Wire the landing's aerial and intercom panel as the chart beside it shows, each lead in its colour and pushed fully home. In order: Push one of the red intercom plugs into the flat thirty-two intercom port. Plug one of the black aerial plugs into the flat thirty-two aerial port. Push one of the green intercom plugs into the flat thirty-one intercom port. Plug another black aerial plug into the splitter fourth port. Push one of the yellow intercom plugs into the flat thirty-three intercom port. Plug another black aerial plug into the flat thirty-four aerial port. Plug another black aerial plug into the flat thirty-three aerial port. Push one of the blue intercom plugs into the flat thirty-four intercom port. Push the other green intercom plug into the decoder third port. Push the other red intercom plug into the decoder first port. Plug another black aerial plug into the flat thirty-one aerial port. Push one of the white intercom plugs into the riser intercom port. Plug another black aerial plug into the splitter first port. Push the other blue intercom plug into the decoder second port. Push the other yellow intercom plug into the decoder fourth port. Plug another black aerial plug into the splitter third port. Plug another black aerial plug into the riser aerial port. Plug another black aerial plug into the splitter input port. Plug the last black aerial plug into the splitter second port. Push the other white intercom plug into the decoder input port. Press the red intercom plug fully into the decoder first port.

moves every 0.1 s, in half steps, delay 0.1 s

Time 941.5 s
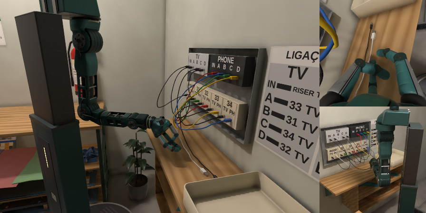C517 R523605433569557456437578501030t500529607i517510652m483510652e410579480

R516518478502508493500
R516518478504508495500
R516518478504508495500
R521520472505510494500
R549524448516518485500
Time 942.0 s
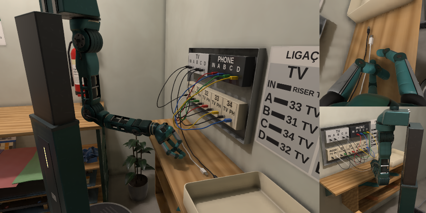C517 R527610427569554452442581507030t500530607i517510652m483510652e417579478

R576526428530524480500
R589520428533524488500
R588512444527518500500
R576504465516508508500
R558500481508500511500
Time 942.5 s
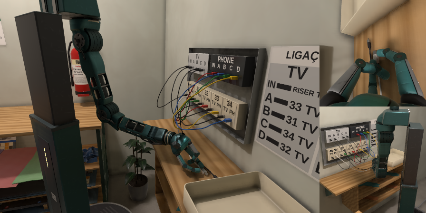C517 R547615411566559453453581535030t500530607i517510652m483510652e444575467

R531498494
R509498498501500504500
hold
R500500500500500500500
hold
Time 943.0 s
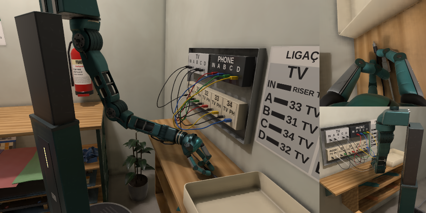C517 R552615409563563455449578537030t500529607i517510652m483510652e448573465

hold
R510506493
R518514484500502500500
R516522485
R508528494500500500500
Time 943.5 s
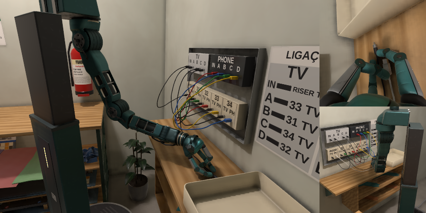C517 R555617407563563454449578537030t500530607i517510652m483510652e453571463

R502520499
hold
Ri502501502m498501502
Rt500500499i503502503m497502503
Ri505503504m496503504
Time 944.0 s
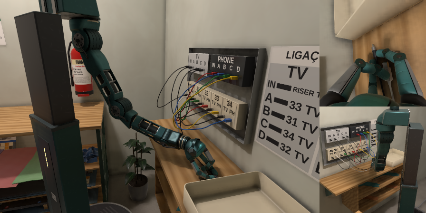C517 R555619407563562454450578537027t500529606i516509652m484509652e454570463

Ri491495501m508495501
R498512501t500500501i483490490m518490490
hold
Ri489495492m512495492
Ri492496496m509497495
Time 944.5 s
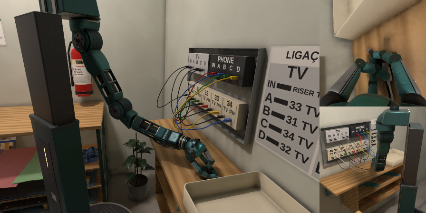C517 R556619407563563454449578537016t500529604i508505650m492505650e454570463

Rt500499501i492496496m509497495
Rt500497497m509497495
Rt500496499i493496496m509498495
Rt500497498m508498496
Rt500501500i494495496m508498496
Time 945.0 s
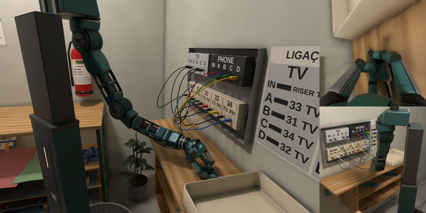C517 R555619407563563454449578537013t500526603i508505650m492505650e454570463

hold
hold
R498498501
R496490501
R490482497
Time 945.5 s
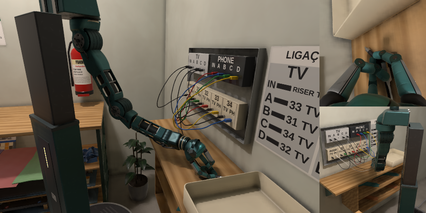C517 R555619407563563454449578537014t500528603i508505650m492505650e453570463

R485474494
R478474494
R476476495
R483486498t500501501i493496496m508496495
hold
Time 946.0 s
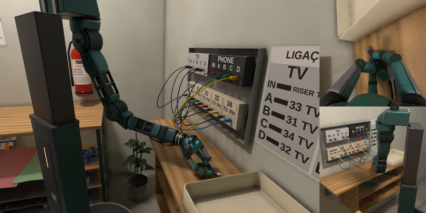C517 R550613406563563454449578537013t500528603i507504650m493504650e447573465

hold
Rt500501502
hold
Rt500501502
hold
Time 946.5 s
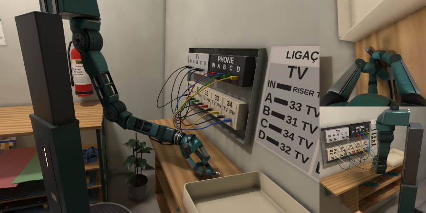C517 R550613406563563454449578537014t500529605i507504650m493504650e447573465

hold
R477486492500496497500
R451472484499492496500
R426458481494490499500
R415448484489490506500
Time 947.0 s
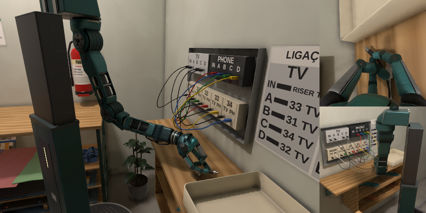C517 R544610404565562456449579535015t500530606i507504650m493504650e437576466

R423450490484492509500
R442456496482496513500
R454462499482498516500
R456462498482498516500
R447450502475496524500
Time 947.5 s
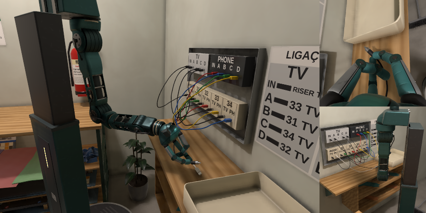C517 R526598402561562451439576521015t500530606i507504650m493504650e425579472

R438436507466498531500
R438426514462502536500
R447420520460504537500
R460412527460506537500
R472408536462506536500
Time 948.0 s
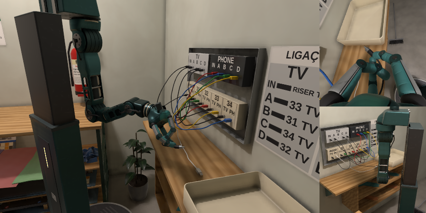C517 R511579405542559431418558499015t500530606i507504650m493504650e420579477

R483402550464508532500
R494400565465508526500
R507404580470506520500
R514410589475506514500
R516418598483504508500
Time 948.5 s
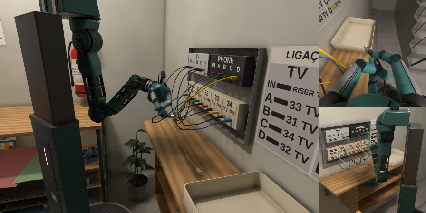C517 R507554420525543413407535491014t500530606i507504650m493504650e430579476

R514426605491500504500
R512434609497496502500
R511442612502492499500
R509452616506488498500
R509460618510486500500
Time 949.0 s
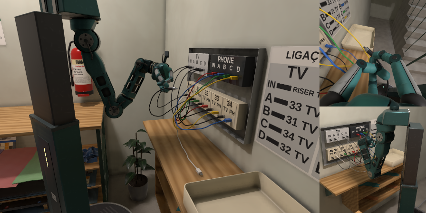C517 R510536447526539412406533487014t500530606i507504650m493504650e445574487

R510468620514482499500
R510472623519476498500
R508478624522472499500
R510482623524468499500
R514482619530464497500
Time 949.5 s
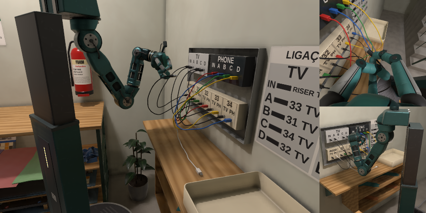C517 R512529479542551425411537475014t500530606i507504650m493504650e453567505

R522482613535462496500
R541486604536464495500
R562490593538466494500
R580492570538474494500
R589492546535484494500
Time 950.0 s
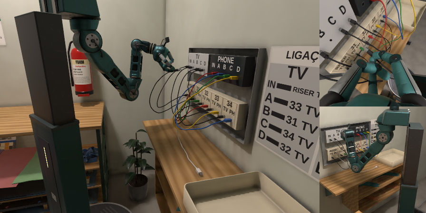C517 R523526507563567461423551463014t500530606i507504650m493504650e461560512

R580494527529490496500
R562496519520494497500
R534496509512496499500
hold
hold
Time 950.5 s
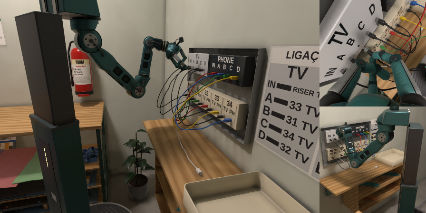C517 R538525513566572478426559468014t500530606i507504650m493504650e468556509

hold
hold
hold
hold
hold
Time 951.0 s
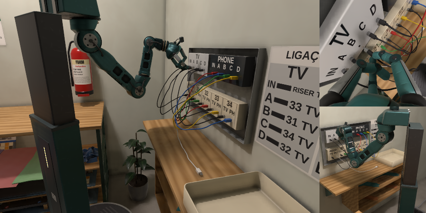C517 R538525513567571478426559468014t500530606i507504650m493504650e468556508

R505498504499500506500
R509496506498500511500
R509494506498500517500
R506496505498500517500
hold
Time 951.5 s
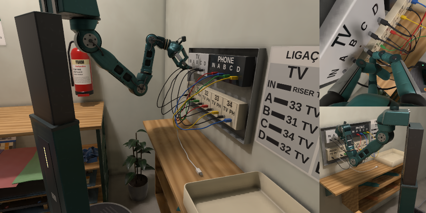C517 R540524514560577477421552468014t500530606i507504650m493504650e473551510

R501498502
hold
hold
hold
hold
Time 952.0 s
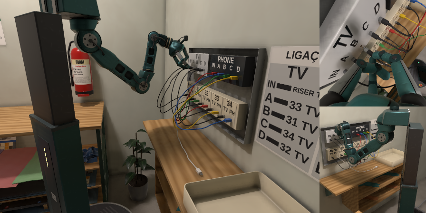C517 R540524515558578477420550467014t500530606i507504650m493504650e473550511

hold
hold
R500500500499498506500
R501500502497496510500
R504500502498494511500
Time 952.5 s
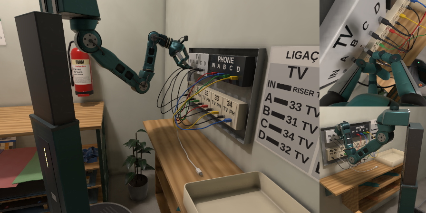C517 R540524515557579477419548467014t500530606i507504650m493504650e474549511

R506502501497494510500
R507500500
R506500501500500503500
R507498502
R510498503
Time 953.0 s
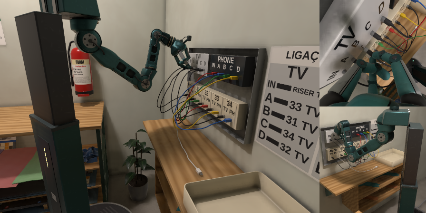C517 R541525515552582478417543464014t500530606i507504650m493504650e477547510

R510498503
R510500503
R510500503
R510500503
hold
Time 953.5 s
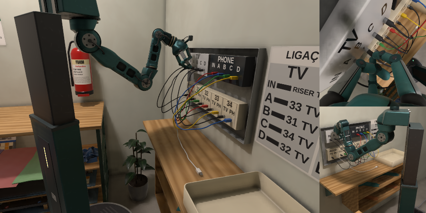C517 R543524515552582478417543464014t500530606i507504650m493504650e478546510

hold
hold
hold
hold
R511504502
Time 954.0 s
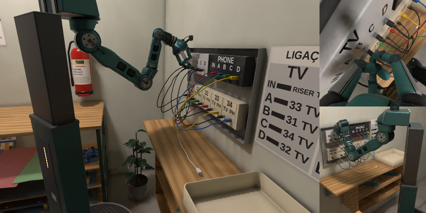C517 R543524516552582478417543464014t500530606i507504650m493504650e478546510

R516504501
R518504501
R522504503
R525504504
R522502503
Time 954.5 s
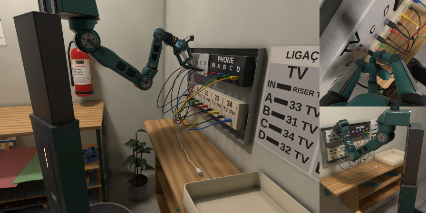C517 R545525516552582478417542464016t500530606i508505650m492505650e478545510

hold
Rt500500499
R518506501
hold
hold
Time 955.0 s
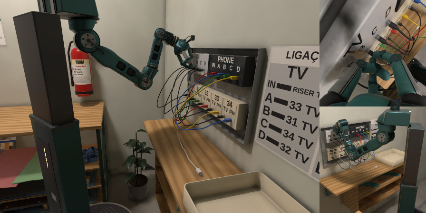C517 R546524516552582478417542464017t500530605i509505651m491505650e479545510

hold
hold
R511506502
R503506500
R497506500
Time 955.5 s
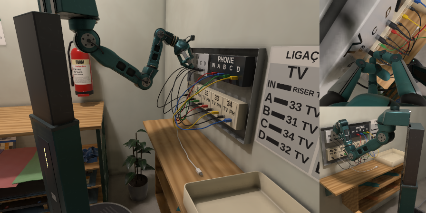C517 R545524516552582478417543464017t500530605i509505651m491505650e478545510

R493504498
hold
Rt500499499
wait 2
Rt500500501i507504500m493504500
Ri509505499m491505499
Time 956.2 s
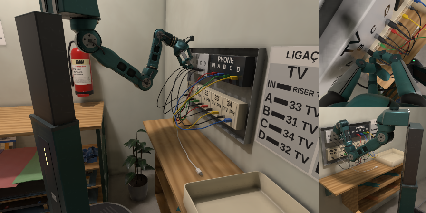C517 R545525516552582478417543464014t500529604i508505650m493504649e478546510

Rt500501502i509505499
Ri510506501m491505501
Ri504502502m495503503
Ri501500502m498501503
Rt500500499i498499502m500500503
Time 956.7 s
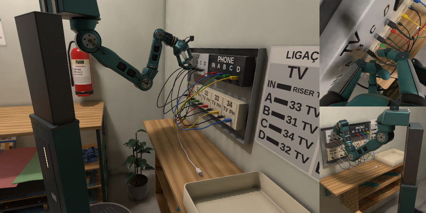C517 R545525516552582478417543464032t500530606i519511651m483510650e478546510

Rt500499498
hold
hold
R475490494509498498500
R450482483518496497500t500501501
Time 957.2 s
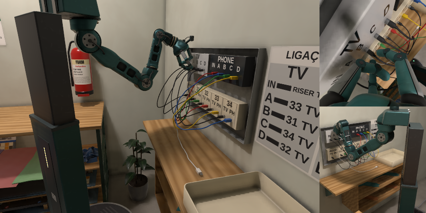C517 R543524515553582480418544464029t500529604i517510652m483510652e478546510

R431480462525504494500t500501502
R427486440527514492500
R442506416519522496500
R466530401508526501500
R484552399500524507500
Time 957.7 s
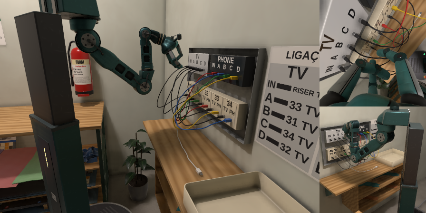C517 R528524499556582488417553483030t500530606i517510652m483510652e477552501

R494568405495520514500
R494582412492512516500
R493590420494506515500
R488594427494500512500
R482598433496494508500
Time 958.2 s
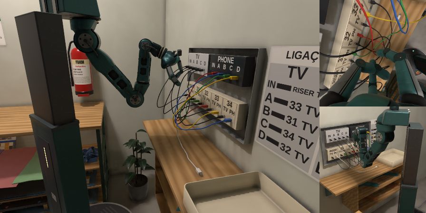C517 R525546476544587479410542488030t500530606i517510652m483510652e464565483

R473604448497490502500
R466606461498488497500
R465604464496488491500
R471598462492490486500
R482588456488496481500
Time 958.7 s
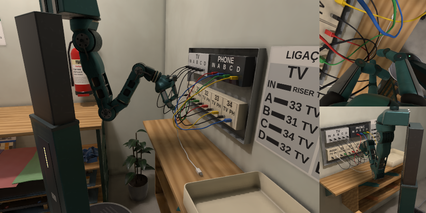C517 R518573464549585480413544478030t500530606i517510652m483510652e428579477

R491578452486500478500
R500568447480502477500
R508560447476506475500
R515554446475510474500
R519548446477512472500
